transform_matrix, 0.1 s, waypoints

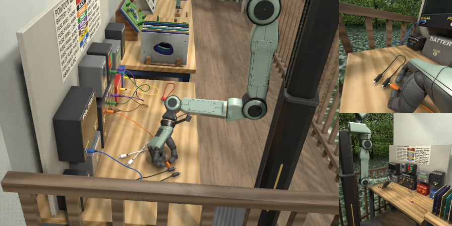R 333 212 2, -40 27 -88, 57 82 0, 11, tips 22 35 129, 23 78 131, 8 52 89, -14 48 79. Base. Camera 80 1264 964, 20 -82 -54, -96 -28 6
matrix: -0.720 0.567 -0.399 0.333 0.498 0.823 0.272 0.212 0.483 -0.003 -0.876 0.002; gripper: 0.011; thumb: 0.022 0.035 0.129; index: 0.023 0.078 0.131; middle: 0.008 0.052 0.089; ring: -0.014 0.048 0.079
base: 0.000 0.000 0.000

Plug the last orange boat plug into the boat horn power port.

matrix: -0.720 0.567 -0.400 0.333 0.497 0.824 0.273 0.212 0.484 -0.002 -0.875 -0.002; gripper: 0.002; thumb: 0.022 0.039 0.129; index: 0.025 0.070 0.131
